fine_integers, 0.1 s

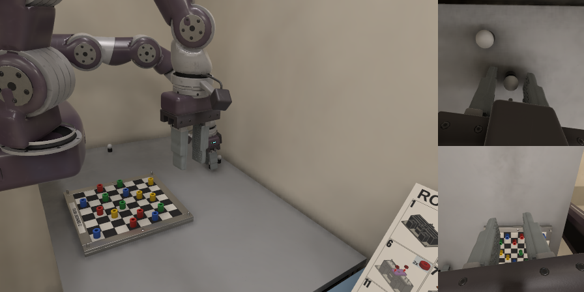R 279 -339 292, 0 0 -100, -99 -17 0, 34. L 615 83 21, 17 -3 -99, -18 -98 0, 39. Base. Camera 26 -783 533, 54 75 -39, 83 -56 7
27930,-33944,29189,24036,-20213,-11,3374,61527,8314,2149,31034,-2802,2678,3903,0,0,0

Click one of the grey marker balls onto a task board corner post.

27938,-33935,29191,24033,-20210,-6,3374,61525,8317,2156,31034,-2802,2678,3,14,4,1
